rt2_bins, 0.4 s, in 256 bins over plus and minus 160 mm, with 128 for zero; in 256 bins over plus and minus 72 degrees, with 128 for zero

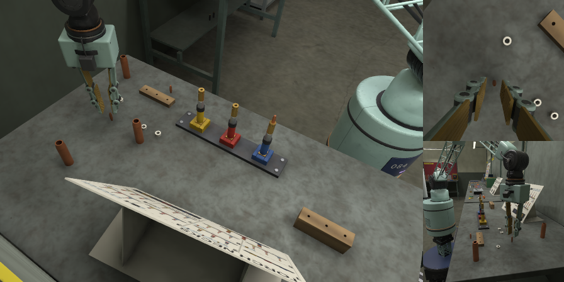R -163 -933 67, 0 0 -100, 18 98 0, 29. Base. Camera 545 -819 699, -62 20 -76, 23 97 6

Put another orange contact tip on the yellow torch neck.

0 129 130 110 128 128 128 213 128 128 128
